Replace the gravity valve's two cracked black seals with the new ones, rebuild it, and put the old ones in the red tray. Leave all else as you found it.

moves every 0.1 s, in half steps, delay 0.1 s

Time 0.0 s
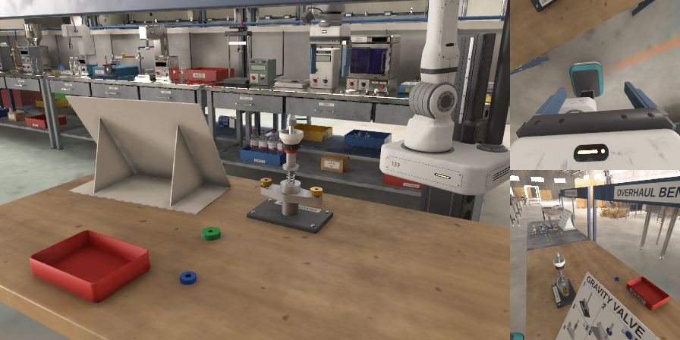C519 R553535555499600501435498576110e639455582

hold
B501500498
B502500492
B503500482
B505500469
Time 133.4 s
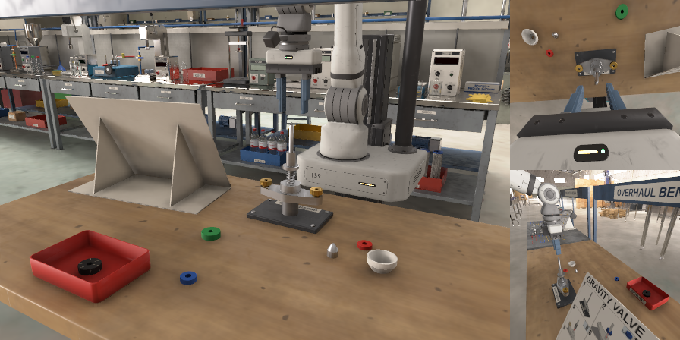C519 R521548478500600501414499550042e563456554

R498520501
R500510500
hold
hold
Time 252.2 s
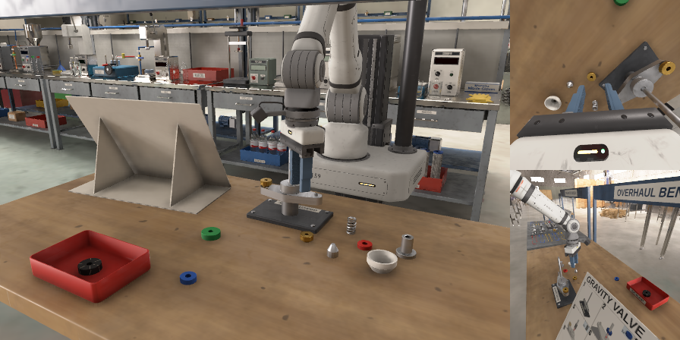C519 R523579450500600501466499594037e551467521

R477460513500464500500
R477468516500466500500
R475478520500466500500
R474486523502464499500
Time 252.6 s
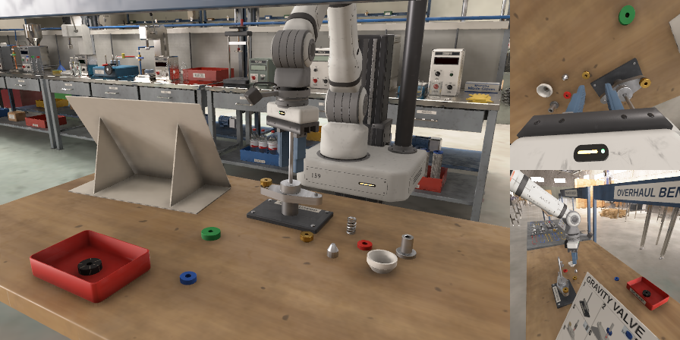C519 R519571453500600501443499582037e551465526

R471490525502464499500
R471492525500466500500
R471494525501466502500
R471496525501464502500
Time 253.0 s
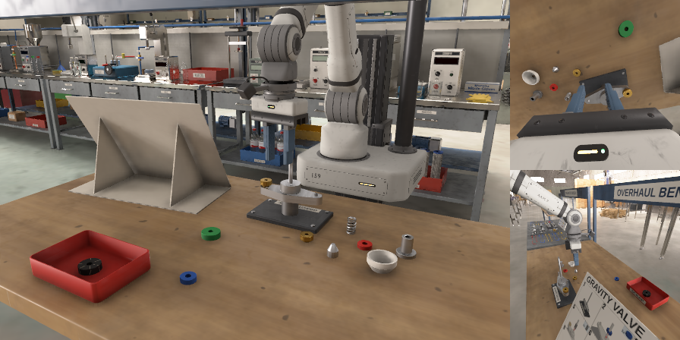C519 R512569458500600501424499565037e550464529

R469496526500464500500
R469494526500466500500
R471494525500466500500
R472496527500464500500
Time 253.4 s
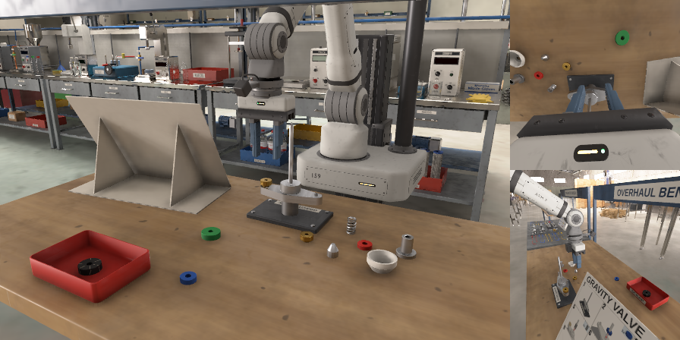C519 R506568464499600501410499543037e548463532

R473498528500464500500
R476498531500466500500
R483502536501466502500
R491504540501466502500
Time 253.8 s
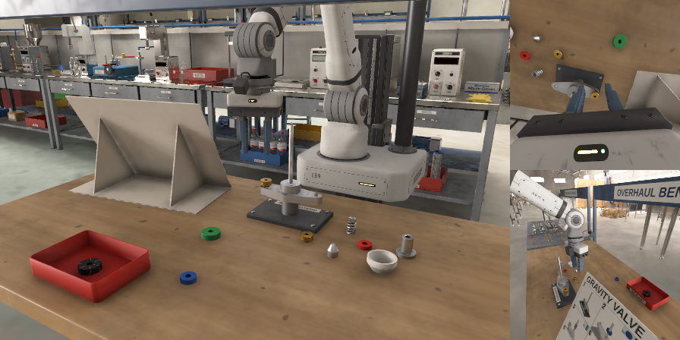C519 R500568470499600501402499519037e547462535

R502510549500464500500
R513518557500464500500
R520526561500468500500
R525534558500472500500
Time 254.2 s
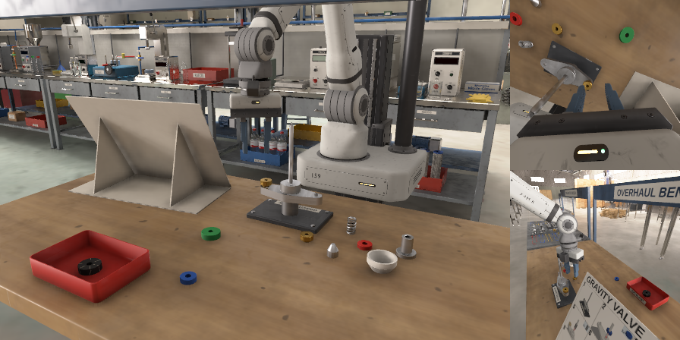C519 R501571481499600500400499493037e549460540

R520542540500480500500
R512546521500488500500
R505544507
R501540502
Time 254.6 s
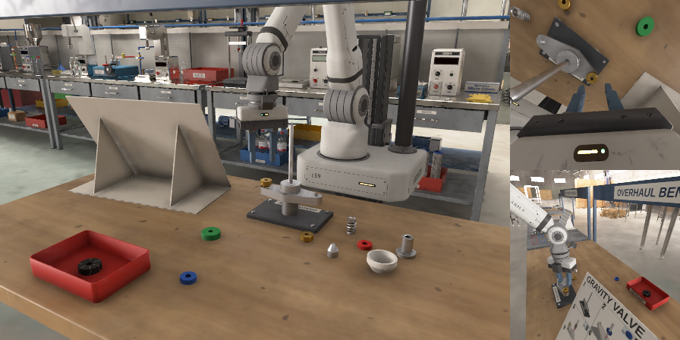C519 R504579488499600500402499480037e550459543

R503530501
R502520499
R502510499
R500504500
